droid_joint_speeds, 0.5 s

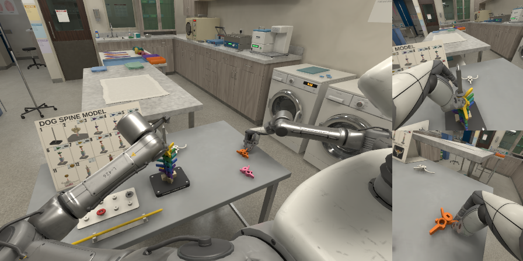R joints 32 64 -40 106 66 -47 36, 653 -314 784, -7 34 -94, 98 20 0, 0, tips 17 42 133, 18 57 135, 7 47 76, -11 44 68. L joints 48 56 -42 127 45 -70 87, 638 130 959, 8 -49 -87, -100 -7 -5, 19, tips 15 -27 134, 17 -76 136, 7 -47 79, -11 -43 71. Torso joints 629. Base. Camera 21 287 1394, 77 -37 -51, -43 -90 0

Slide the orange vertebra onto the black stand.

[0.02, 0.02, 0.01, 0.02, 0.02, -0.02, 0.01, 1.00, 0.000, 0.000, 0.000, 0.000, 0.000, 0.000, 0.000, 0.000, -0.011, 0.000, 0.002, -0.012, 0.00, 0.00, 0.00, 0.00, 0.00, 0.00, 0.00, 0.80, 0.000, 0.000, 0.000, 0.000, 0.001, -0.002, 0.000, 0.000, 0.002, 0.000, 0.000, 0.002, 0.000, 0.000, 0.000, 0.000]
